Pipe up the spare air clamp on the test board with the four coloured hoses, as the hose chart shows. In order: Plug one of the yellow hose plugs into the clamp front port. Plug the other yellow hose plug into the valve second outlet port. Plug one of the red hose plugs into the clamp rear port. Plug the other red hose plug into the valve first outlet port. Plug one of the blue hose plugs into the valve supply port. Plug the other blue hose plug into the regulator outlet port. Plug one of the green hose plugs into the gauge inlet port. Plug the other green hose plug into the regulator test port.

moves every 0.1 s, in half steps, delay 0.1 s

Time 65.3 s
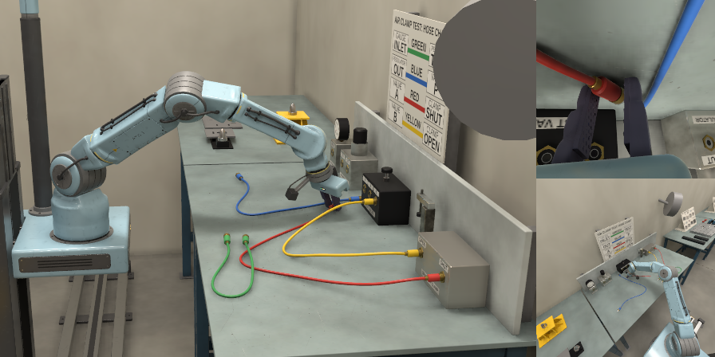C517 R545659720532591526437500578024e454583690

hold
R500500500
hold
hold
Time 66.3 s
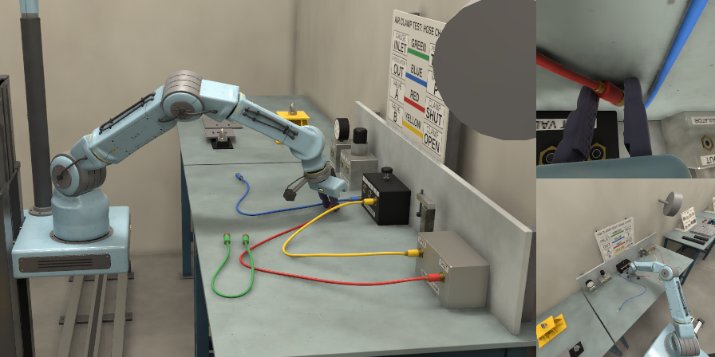C517 R544659719532591526437500578024e454583689

R504502494
hold
hold
hold
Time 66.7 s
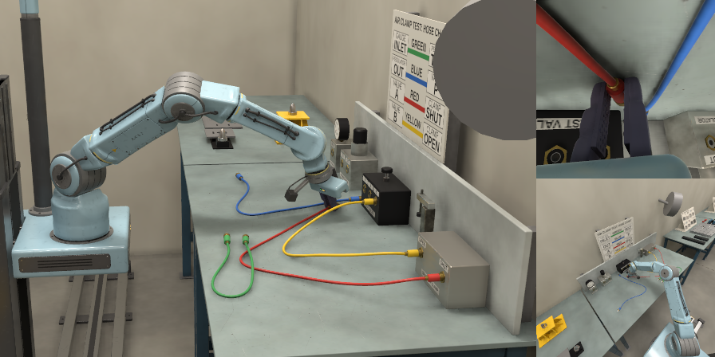C517 R545660718533591526437500578013e454583689

hold
R498474498
R498446494500502500500
R498426490500504500500
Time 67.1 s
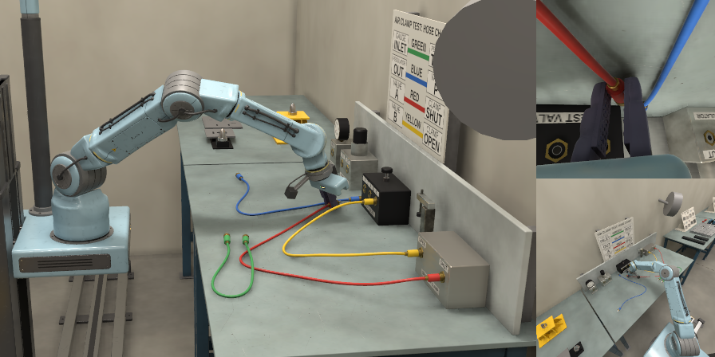C517 R545656718532591526437500578013e453582689

R500420488500508500500e478472504
R504416482500514500500
R512422476500524500500
R526448472500534500500
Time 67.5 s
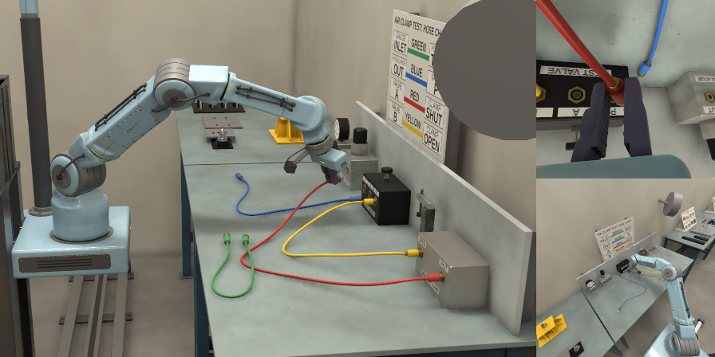C517 R545638714535591523444500583013e449576691

R533472467500540500500
R537488467500542498500
R534494471500540498500
R526496476500532500500
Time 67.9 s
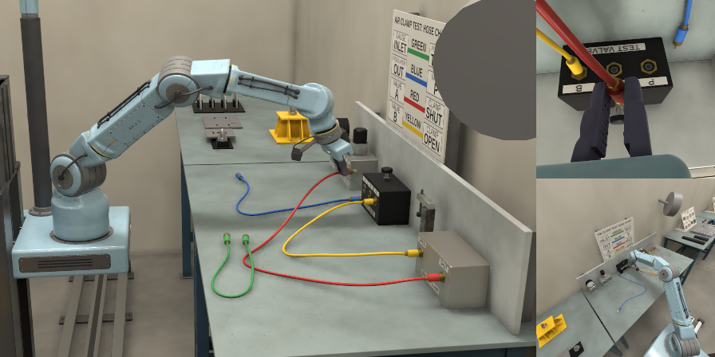C517 R552632707540591512472500596013e450575696

R516498484498520500500
R508500492
R504500498500502500500
hold
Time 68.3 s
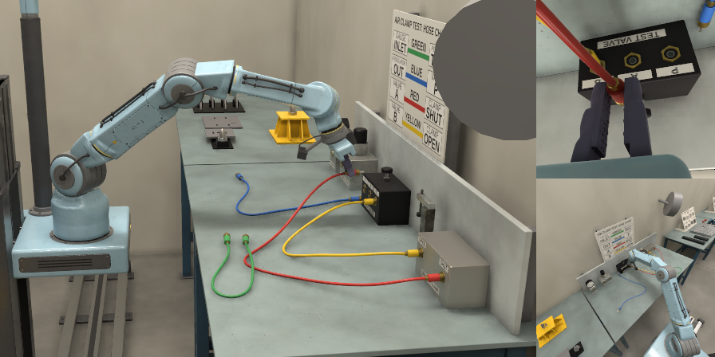C517 R556632704541591507484500599013e453577699

hold
R500528506
R502556510500500502500
R506570512500500504500
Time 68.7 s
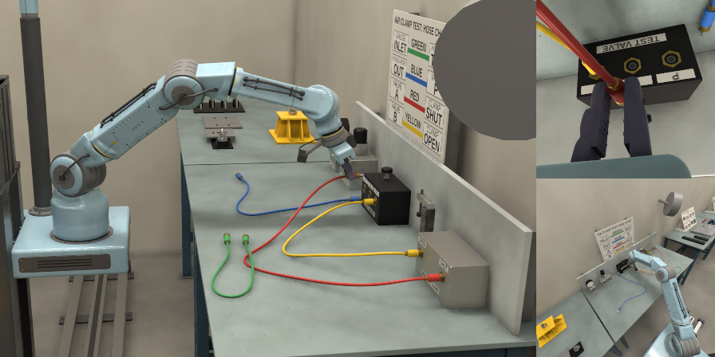C517 R556636705541591507484500599013e453577699

R510564512
R518542510498502502500
R524518508
R524504506500500500500
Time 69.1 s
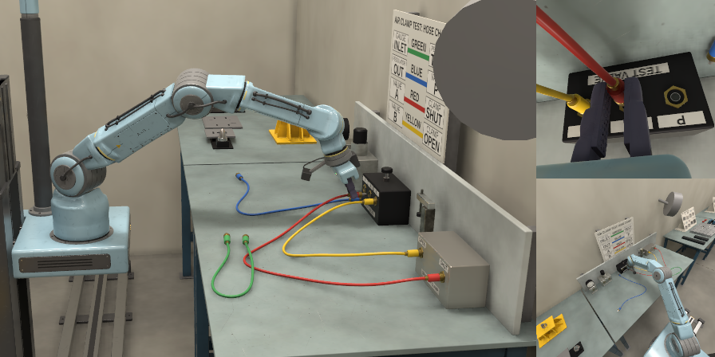C517 R559648708539592506485500599013e458583700

R520502502
R512500502
hold
hold
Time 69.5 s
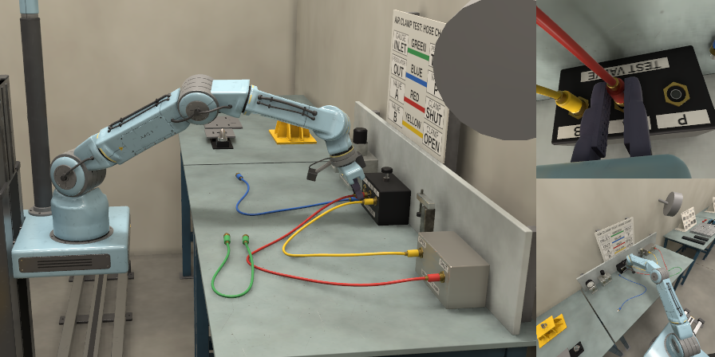C517 R562648708539592506485500599013e462587702

R510500502
R514500502
R516500502
R520500502
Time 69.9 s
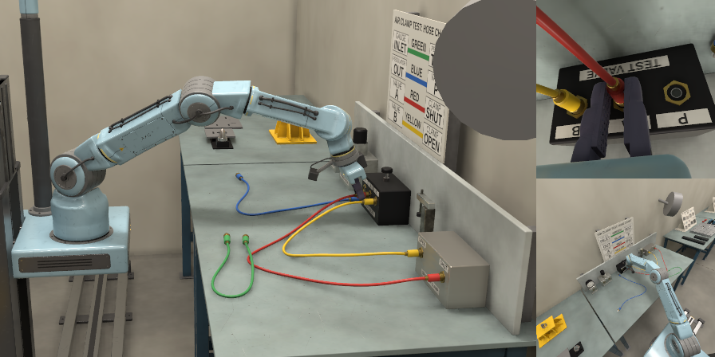C517 R563648708538592506485500599013e463589702

R522500504
R520500504
hold
R520500502
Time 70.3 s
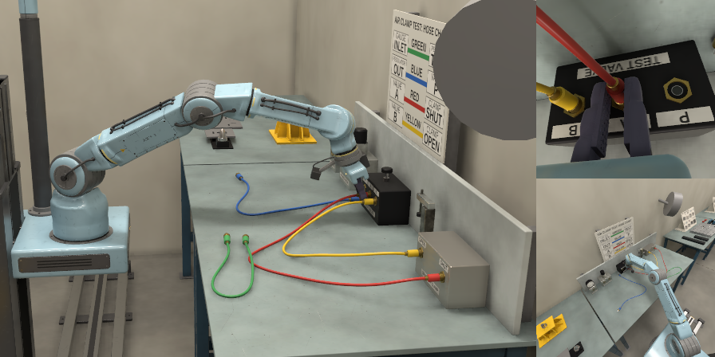C517 R564648709537593506485500599013e464591703

hold
hold
R508500500
R498500500
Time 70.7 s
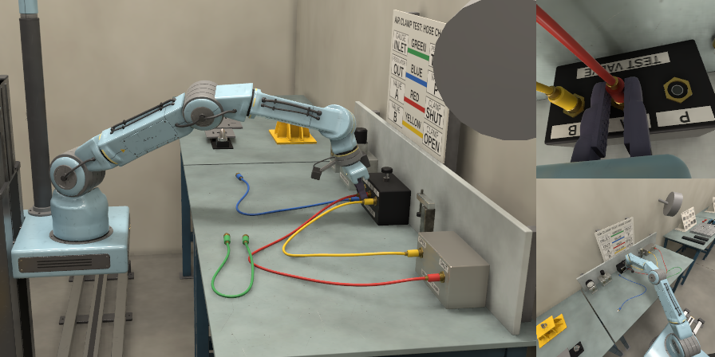C517 R564648709537593506485500599013e465591703

R496500500
R496500500
hold
hold
R498500502500500502513
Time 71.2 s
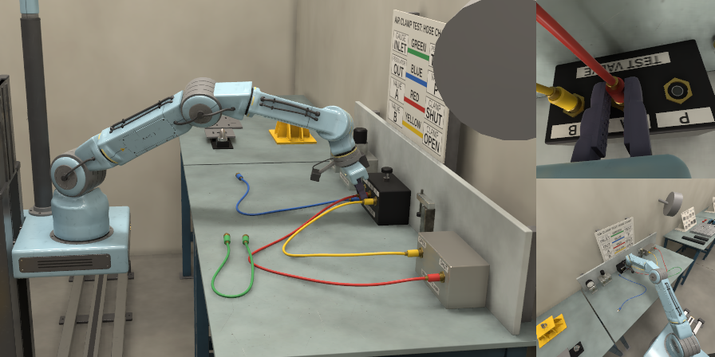C517 R564648709540592506485500599013e463589703

R498500504
hold
hold
hold
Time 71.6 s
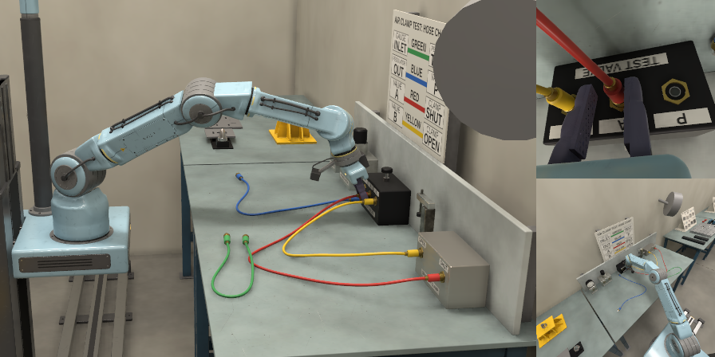C517 R564648709539592506485500599026e463589703

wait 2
R492472498
R482446500500502498500
R472432516500508498500
R471442539500516500500e468448523
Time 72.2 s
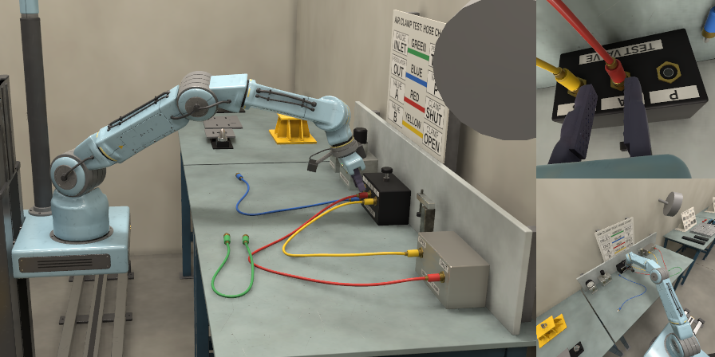C517 R561640709540592505486500599026e461585703

R469464573500530498500e471448549
R468492595500540498500e477454572
R474522600500538498500
R477538586500530498500
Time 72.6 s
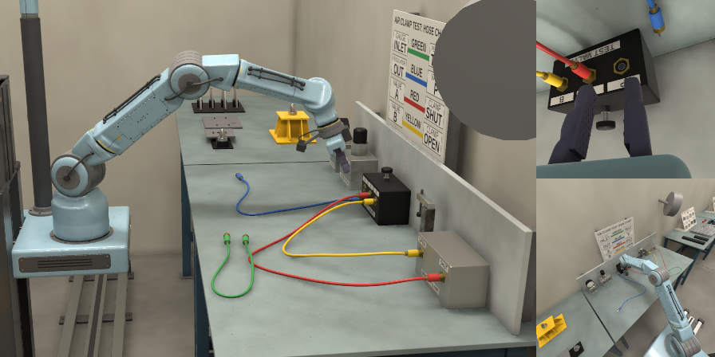C517 R554635726541591496510500600026e454574713

R483542564500518500500
R491536538500508500500
R496522514
R498508506
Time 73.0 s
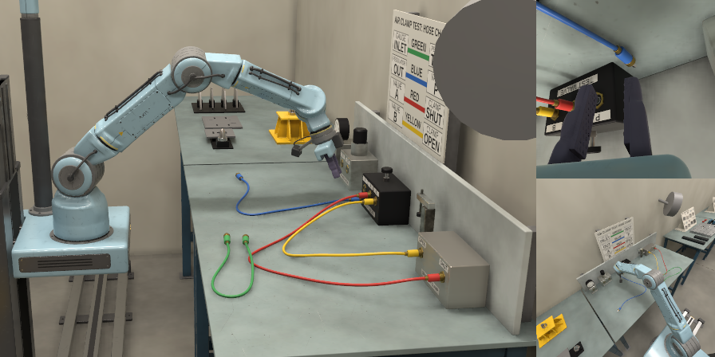C517 R551644738541591491522500598026e454573724

hold
R500500500
R502502500
R518516496500490500500
R534534493500480502500
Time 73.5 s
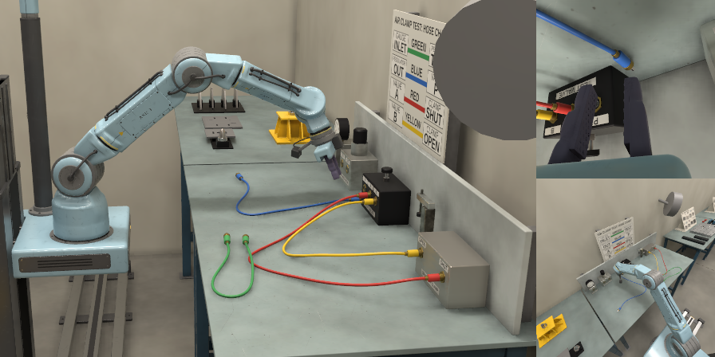C517 R552644739541591492521500598026e455573725

R540546491500476502500
R538548493500478500500
R528542494500486500500
R518534498
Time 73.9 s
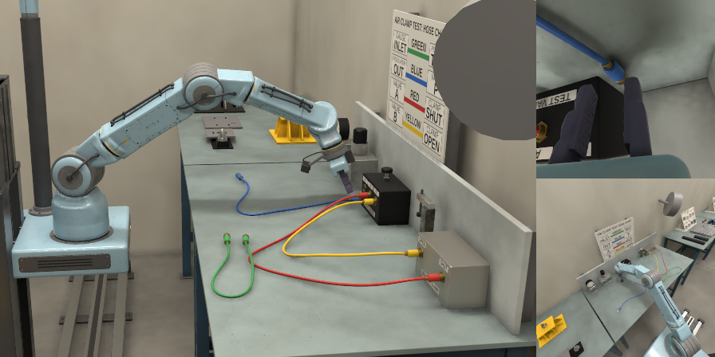C517 R560654737541591498505500600026e462582721

R512528500
R510526500
R506514500
hold
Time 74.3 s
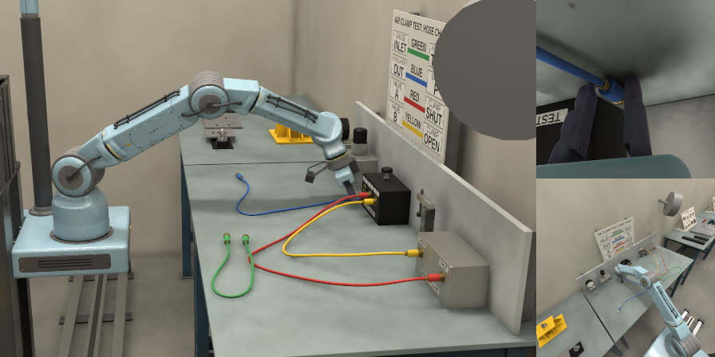C517 R562660737541591498504500600026e466588721

hold
R500502496500500500473
R500502492
hold
hold
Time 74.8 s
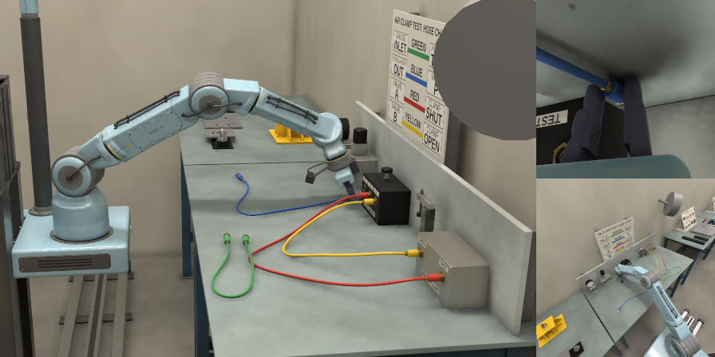C517 R562660736541591499503500600014e466588720

hold
hold
hold
R494470498
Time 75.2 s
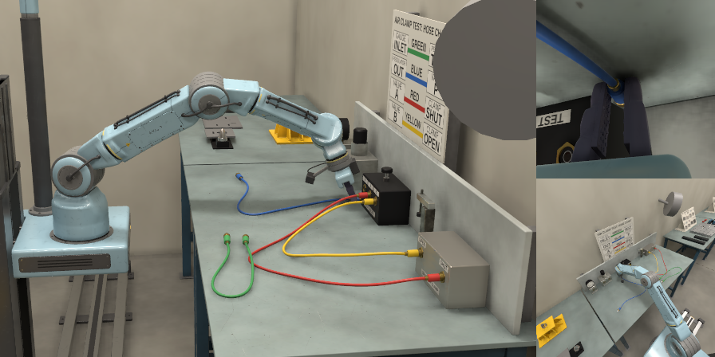C517 R562660736541591499504500600013e466588720

R484438496500498500500
R470418487500496498500
R461420469500494498500
R465424443500486500500
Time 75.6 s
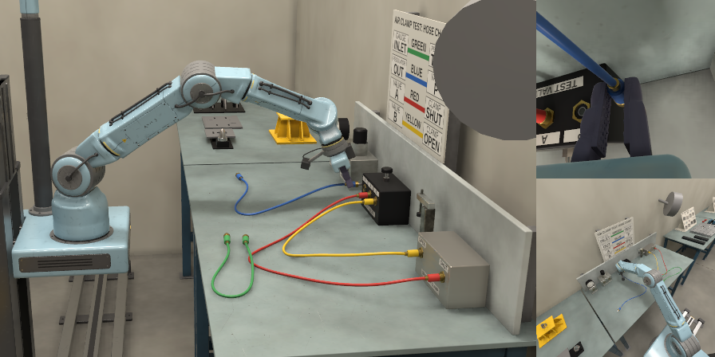C517 R557645732542591499501500600013e458577717

R477434422500476500500e465474429
R489452428500478500500
R495464448502484500500
R498480478
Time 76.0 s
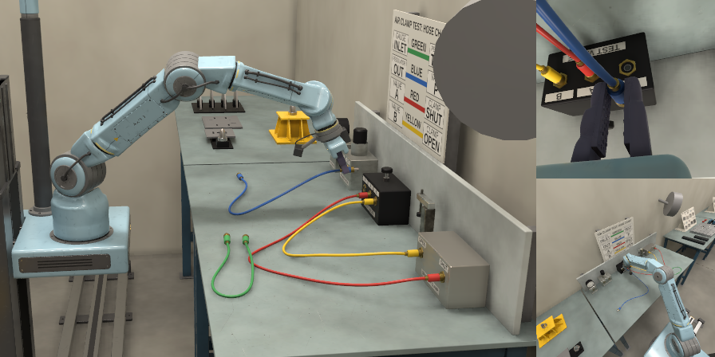C517 R553634719542591505487500599013e453574706

R500496490500498500500
hold
R500500500
hold
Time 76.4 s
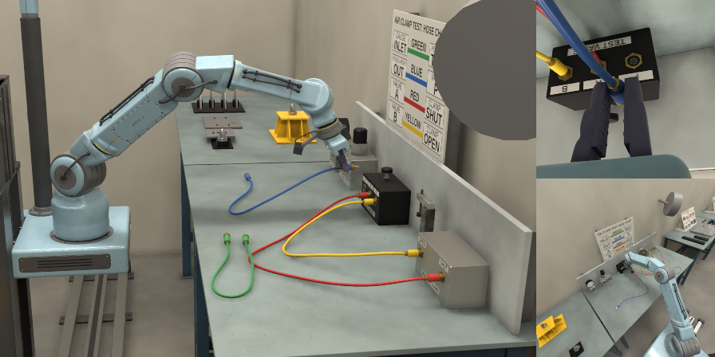C517 R553632717542591507485500599013e452574704

hold
hold
hold
hold
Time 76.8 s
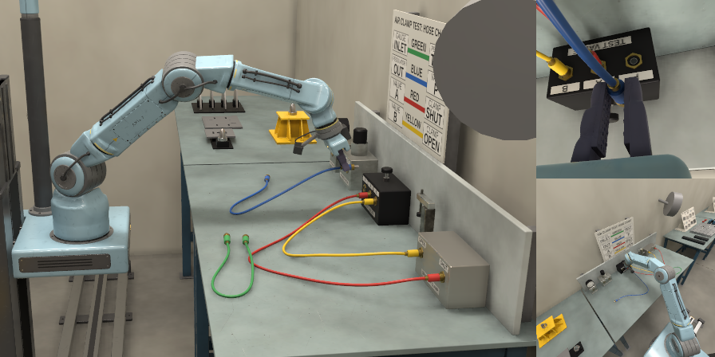C517 R553632717542591506485500599013e452573704

hold
hold
hold
hold
